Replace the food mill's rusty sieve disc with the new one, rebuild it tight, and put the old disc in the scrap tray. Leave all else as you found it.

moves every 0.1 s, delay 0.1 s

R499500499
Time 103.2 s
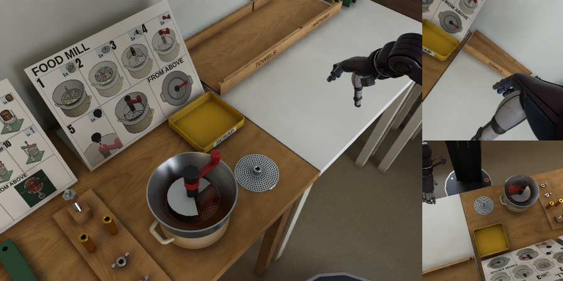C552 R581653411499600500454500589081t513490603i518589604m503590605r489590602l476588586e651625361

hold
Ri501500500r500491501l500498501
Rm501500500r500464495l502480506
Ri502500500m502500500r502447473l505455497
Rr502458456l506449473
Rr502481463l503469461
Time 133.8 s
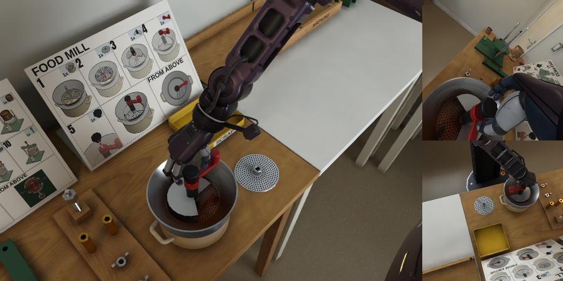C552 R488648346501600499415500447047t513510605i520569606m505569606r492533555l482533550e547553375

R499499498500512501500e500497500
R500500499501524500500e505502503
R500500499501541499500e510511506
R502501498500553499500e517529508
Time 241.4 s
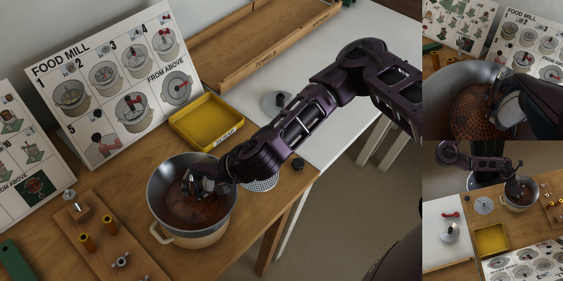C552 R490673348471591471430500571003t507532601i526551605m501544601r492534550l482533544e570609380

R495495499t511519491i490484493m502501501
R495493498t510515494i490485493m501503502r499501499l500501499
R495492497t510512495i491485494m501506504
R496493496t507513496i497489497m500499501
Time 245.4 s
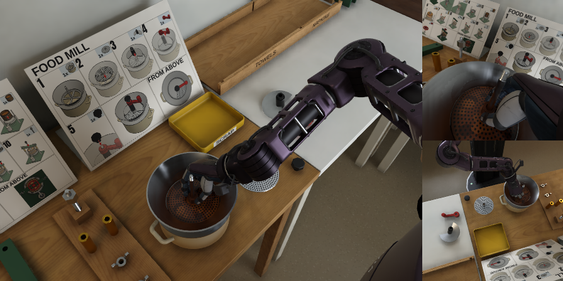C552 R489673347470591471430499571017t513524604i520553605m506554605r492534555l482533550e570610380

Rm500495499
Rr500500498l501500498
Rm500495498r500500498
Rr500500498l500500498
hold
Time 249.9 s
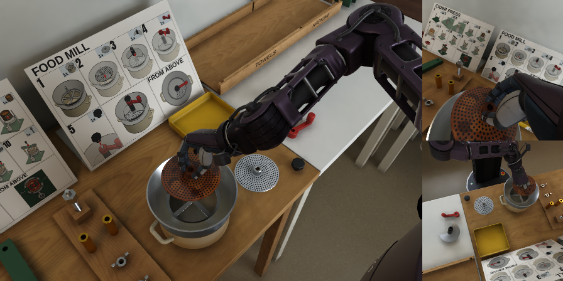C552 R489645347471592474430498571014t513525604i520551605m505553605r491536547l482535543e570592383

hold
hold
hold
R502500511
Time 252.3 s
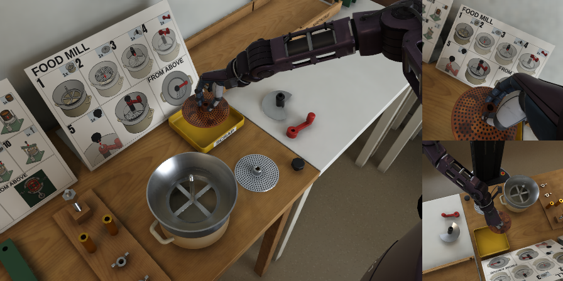C552 R495659404473594477430497571014t512525604i520551605m506553605r491536547l482535543e584593384

R502520526501500500500
R501523522
R500525519
R500526517
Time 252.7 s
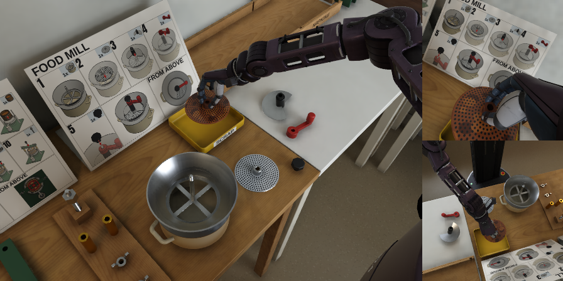C552 R495669415473594477430497571014t512526604i520551605m506553605r491536547l482535543e578599383

R500525516
R501523510
R501520503
R501519499
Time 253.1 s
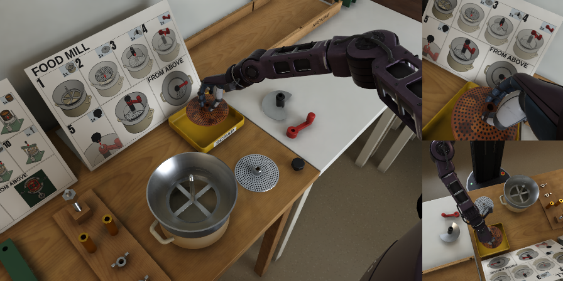C552 R495680420473594477430497571014t512526604i520551605m506553605r491536547l482535543e574609381

R501518498
R500511498
R500504499
hold
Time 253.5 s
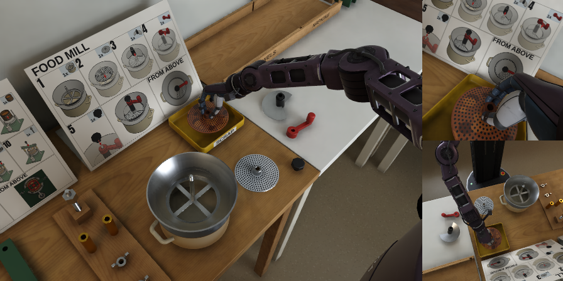C552 R496686420473594478430497571014t512526604i520551605m506553605r491536547l482535543e572613379

Rt502513496i499495498
hold
hold
R500498498
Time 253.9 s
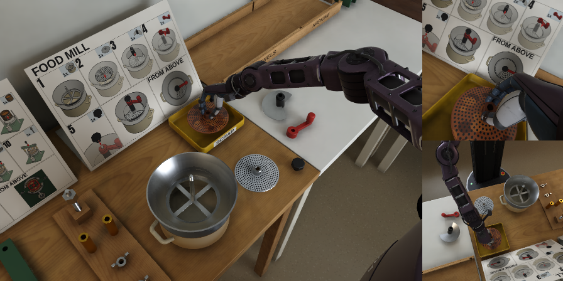C552 R496686421473594478430497571014t513525604i520551605m505553605r491536547l482535543e572614379

R500497498
hold
hold
hold
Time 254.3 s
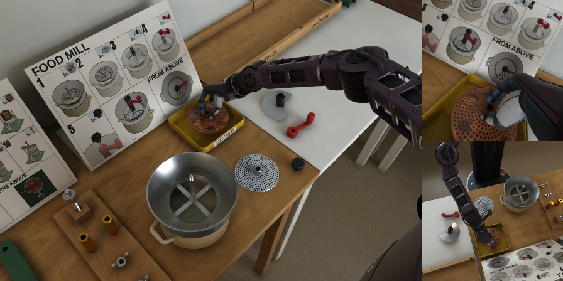C552 R496685420473594478430497571014t514525604i520551605m505553605r491536547l482535543e572613379

R500503499
R500508499499500500500
R500512498
R499512498
R499511499500500500500
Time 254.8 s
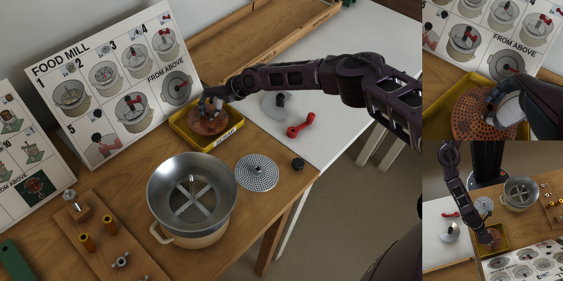C552 R495689420473593477430498571014t514525604i520551605m505553605r491536547l482535543e570618377

R499511498499500500500
R500508498
R500504498t499513496
R501501498
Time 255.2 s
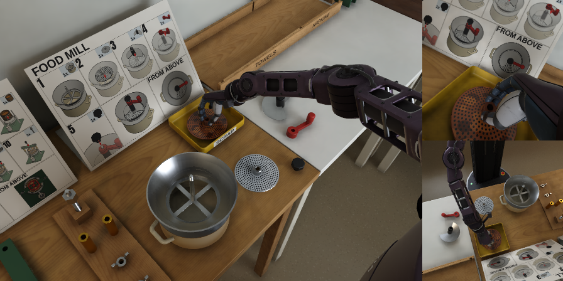C552 R495693420473593476430499571014t514525604i520551605m505553605r491536547l482535543e567621375

R501501498
R501501499
R500501499
hold
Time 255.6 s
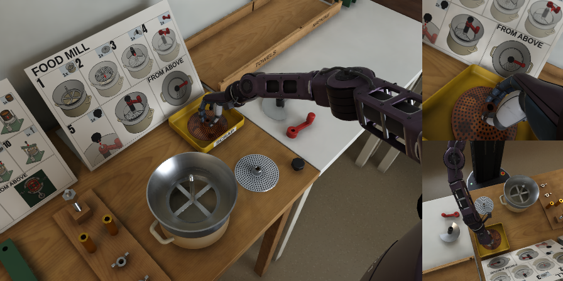C552 R495694420473593476430498571014t513525604i520551605m505553605r491536547l482535543e567622375

hold
R500500498t500510497i500497499m500494498
R500499498t500503499i500499500m500498499
Rt500499500i500501500m500501500
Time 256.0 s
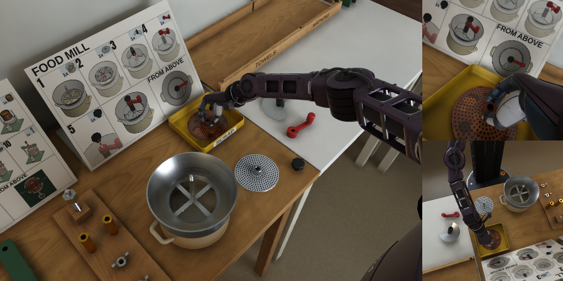C552 R495694420473593476430498571015t513525604i520551605m506553605r491536547l482535543e567622375

R500499498t500497500i500503500m500503500
Rt500495500i500505500m500505500
Rt500489500i500512500m500511500r500498502l500498502
Rt500492500m500508500r500499503l500499502
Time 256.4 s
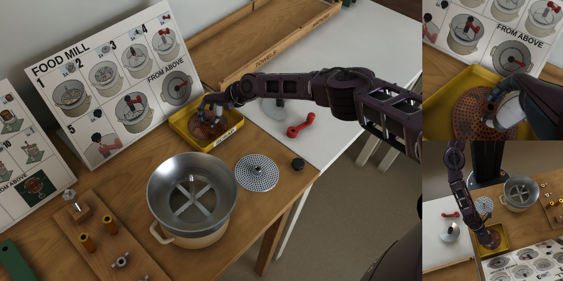C552 R495694420473593476430498571023t513521604i520556605m506558605r491536547l482535543e567622375

Rr500498505l500498505
Rr500500504l501499503
R500497499r500500502
R500487498r500500502l501500501
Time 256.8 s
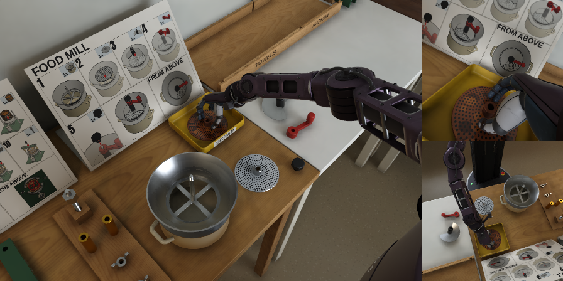C552 R495694420473593476430498571038t513514604i520565605m506564605r492534552l482533547e568622375

R500476498l500500501
R501470498r500500502l500500501e514472514
R501471498r500500502l500500502e510474512
R501480499e507483507
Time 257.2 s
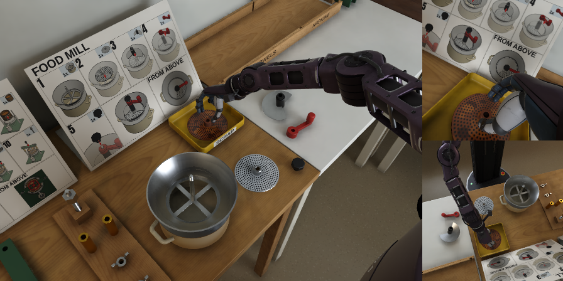C552 R495684420473593476430498571038t513514604i520565605m506564605r492534555l482533549e572612380

Re503494502
hold
hold
hold
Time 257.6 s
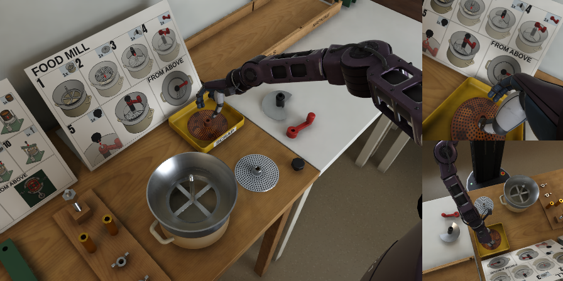C552 R496682420473593476430498571038t513514604i520565605m506564605r492534555l482533550e573611380

hold
R508498488500500501500
R516497478499500501500
R522497472498500501500
R523497470498500501500e525482506
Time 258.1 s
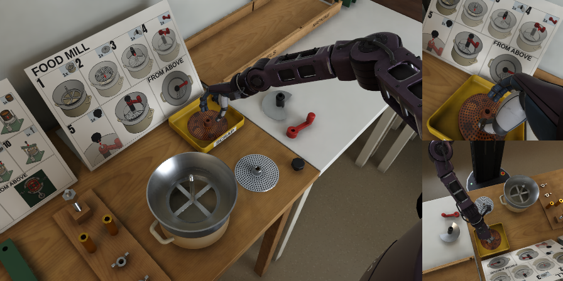C552 R500682414472593475430498571038t513514604i520565605m506564605r492534555l482533550e579605382

R522498470498500501500e531492502
R521498470497500501500e534501499
R521498471497500502500e536504496
R521498472
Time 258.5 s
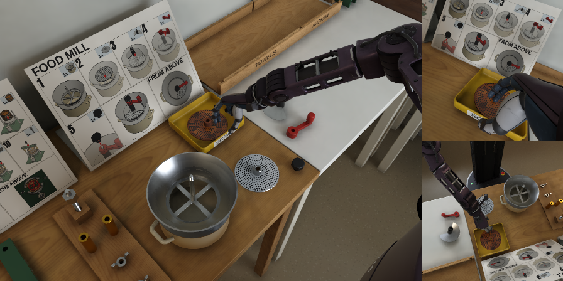C552 R509681403471591472430499571038t513514604i520565605m506564605r492534555l482533550e592604382

R520500474
R519502476
R519503478
R518503478
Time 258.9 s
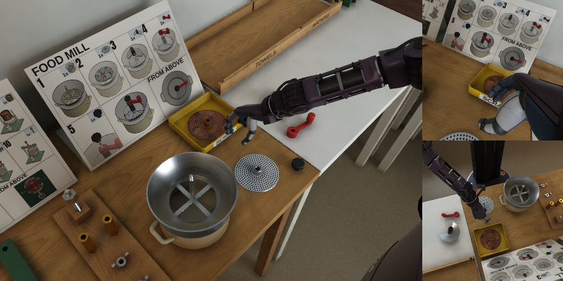C552 R516681395470591472430499571038t513514604i520565605m506564605r492534555l482533550e601606380

R518503477
R518504476
R519504476
R518504477
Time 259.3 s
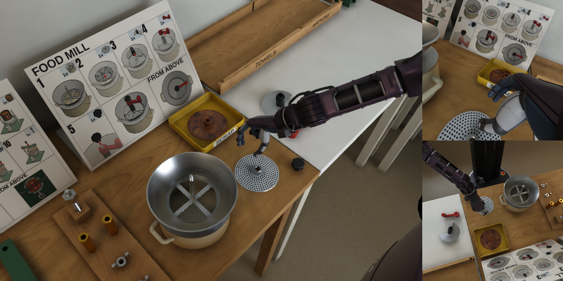C552 R525683385470591472430499571038t513514604i520565605m506564605r492534555l482533550e611608377

R512507483
R507511490
R503514493
R502514495
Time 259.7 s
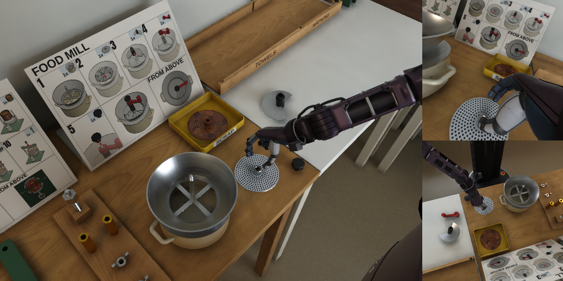C552 R529687381470591471430499571038t513514604i520565605m506564605r492534555l482533550e614610375

R502509496
hold
hold
hold
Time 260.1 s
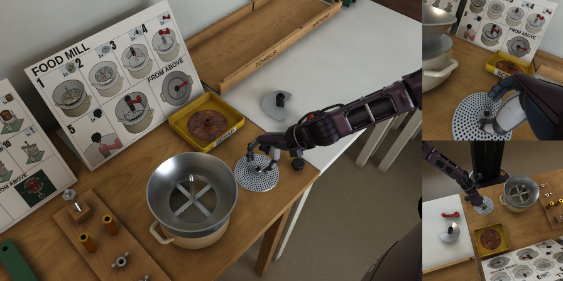C552 R529689380470591471430499571038t513514604i520565605m506564605r492534555l482533550e614611375

hold
hold
R499500500
R499501500
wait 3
R499503499t500502500m500499500
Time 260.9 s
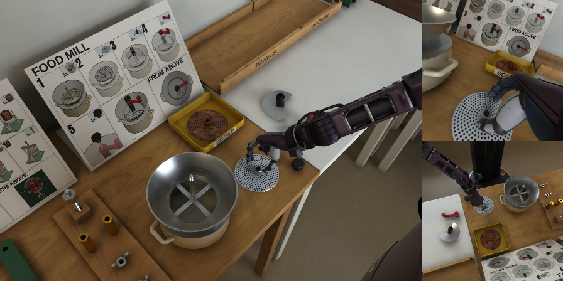C552 R529689380470591471430499571038t513514604i520565605m506564605r492534555l482533550e614611375

R499507499t500507500i500497500m499497500r500500499l500500499
R499509499t500502500i500499500m500499500r500499500l501500500
R499509499t500507499i500496500m500497500r500500499l500500499
R499508499t500498500i500500501m500500501r500500501l500500501
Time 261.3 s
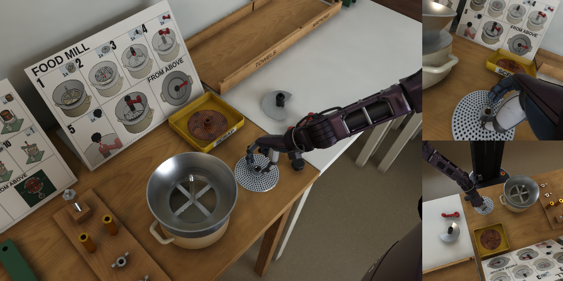C552 R529692380470591471430499571032t513518604i520563605m505562605r492534555l482533550e613613374

R500508499
R500505499i500501500m500501500
hold
hold
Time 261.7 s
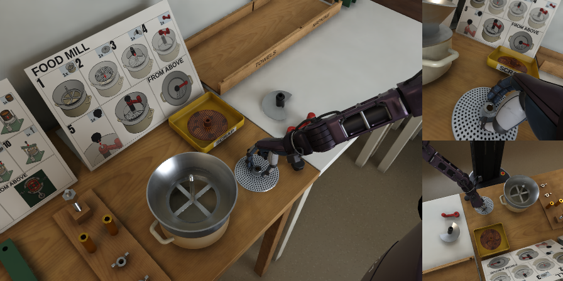C552 R529695380470591471430499571034t513517604i520563605m505562605r492534556l482533550e612615374

hold
Rt500501500
R500500500t500505500i500497500m500498500r500500499l500500499
Rt500500501i500501500m499500500
Rt500504500i500498500m500498500
Rt500499500i500499500m500499500
R499500499t500505500i500495500m500495500r500500501l501500501
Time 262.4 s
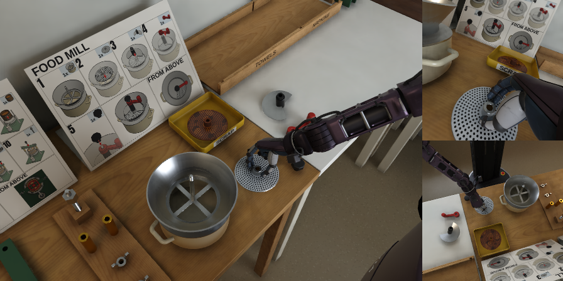C552 R529695380470591471430499571029t513520604i520561605m505561605r492534555l482533549e612615374

Ri500495500
Rt500505500i500495500m500495500
Rt500505500i500495500m500495500
Rt500499500i500495500m500495500
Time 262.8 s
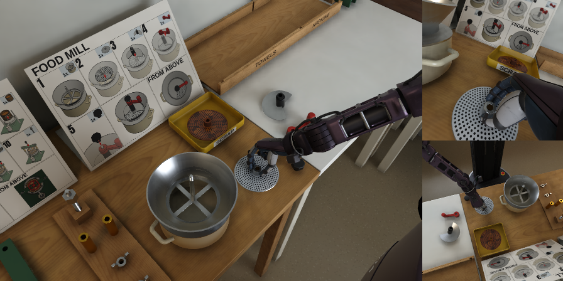C552 R529695380470591471430499571019t513524605i520555605m505555605r492534556l483533550e612615374

Ri500495500m500498500
Rm500501500
Rt500508498i500499499m500499499r500500499l500500499
Rt501512497i499497498m500496498r500500497l500500498
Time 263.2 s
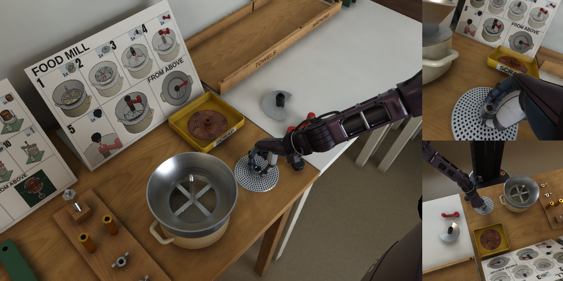C552 R529695380470591471430499571018t513522605i520552605m505554605r492534556l483533550e612615374

Rt500508498i499498499m500497499
Rt500507499i499496499m500496499l500500498
Rr500500498l500500498
Rr500500498
Rr500500498l501500498
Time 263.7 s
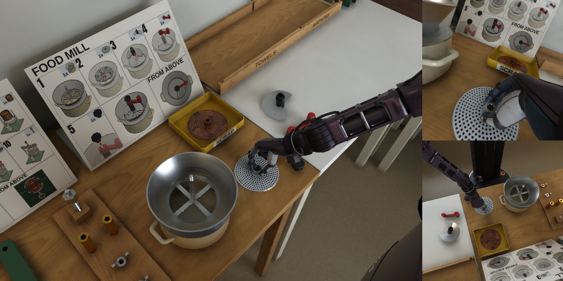C552 R529695380470591471430499571016t513525605i520552605m505553605r492534552l482533547e612615374

hold
Rr500500498l500501498
hold
Rt500509498m500495498r500501498
R500496499t500510497i499496499l500501499
R500493499i499495499r500501498
R500490499t501510497l500501499
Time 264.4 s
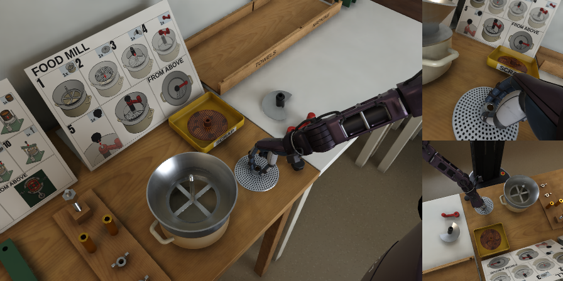C552 R529694380470591471430499571015t512525605i519552605m505554605r492535549l482534544e613615374

R500488499l500501499
R499480500
R498472499t501511497i500495498m500493497r499501499
R498467498t501513496
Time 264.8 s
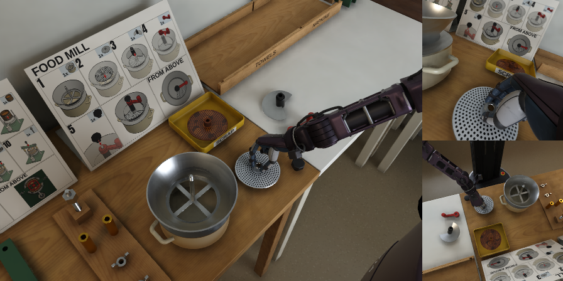C552 R529688380470591472430499571015t512525604i519551605m505554605r492535548l482535543e614610375

R498465497t502514496i499494498m500492497
R498464498
R498465498m499492497
R498465499
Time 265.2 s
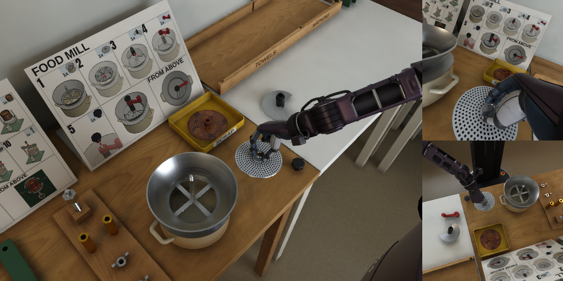C552 R528676379470591472430499571014t512526604i520551605m506553605r491536547l482535543e617604375

R498466499
R498466499
R497468498
R491471492
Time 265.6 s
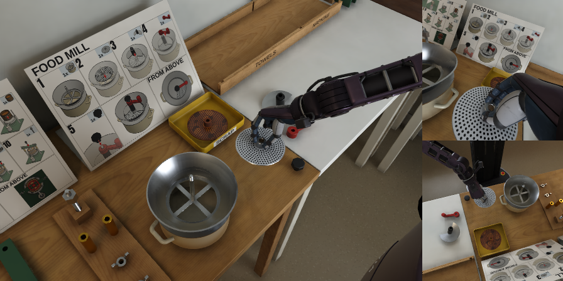C552 R528661379470591472430499571014t513526604i520551605m505553605r491536547l482535543e621597375

R485475486501500499500e492496505
R481478482502500499500
R480478482503500499500
R480478482502500499500
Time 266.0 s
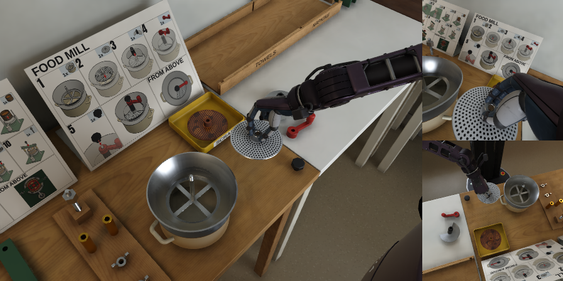C552 R522652374471592473430499571014t513526604i520551605m505553605r491536547l482535543e616597377

R479479482502499499500
R478485482
R477492481
R476497480
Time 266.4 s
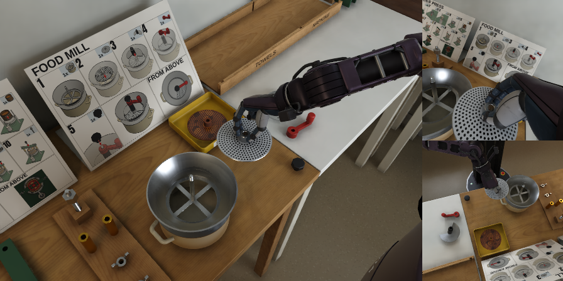C552 R515645368472593475429498571014t513526604i520551605m505553605r491536547l482535543e609598380

R476497479
R476497479e468505506
R476497479e466505504
R476497479
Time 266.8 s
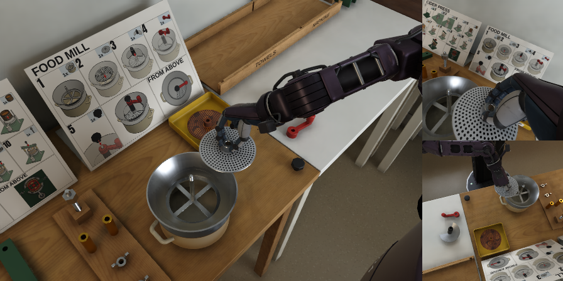C552 R505644360472593475429498571014t513526604i520551605m505553605r491536547l482535543e593602383

R476497479
R477498479
R477499479
R477501482e467502497
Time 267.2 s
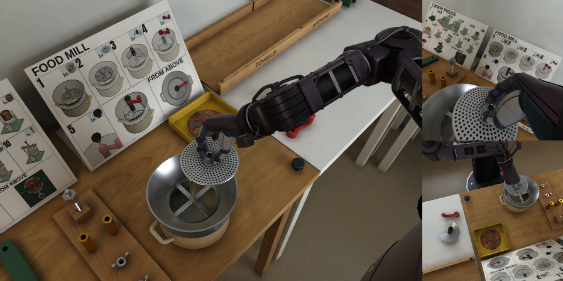C552 R497643353472593475429498571014t513526604i520551605m505553605r491536547l482535543e583605383

R478503486e471495498
R486502492t500514495i500495498e482494499
hold
hold
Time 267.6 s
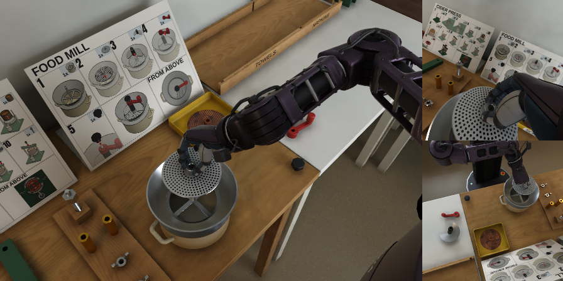C552 R488644347472593475429498571014t512526604i520551605m505553605r491536547l482535543e572604382

hold
hold
hold
R499501498501501499500
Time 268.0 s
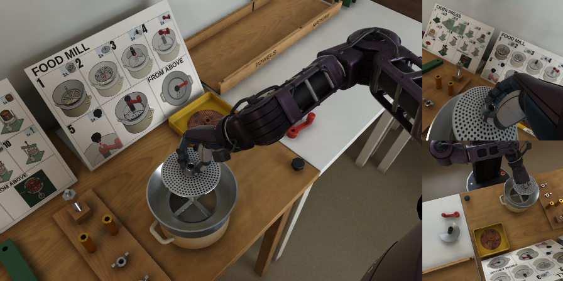C552 R489644347472593475429498571013t512526604i520551605m505553605r491536547l482535543e572604382

R499503498e496495500
R499504498502500499500t502513496m500491496e496492501
R499503498e496494500
R500503498501500498500e496496500
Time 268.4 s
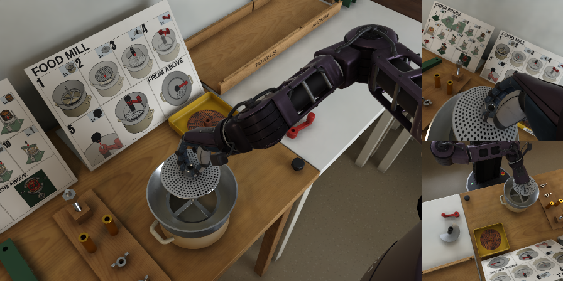C552 R488645347473593477430497571013t512526604i520551605m505553605r491536547l482535543e571603382

R500503498501500498500
R500502498
hold
hold
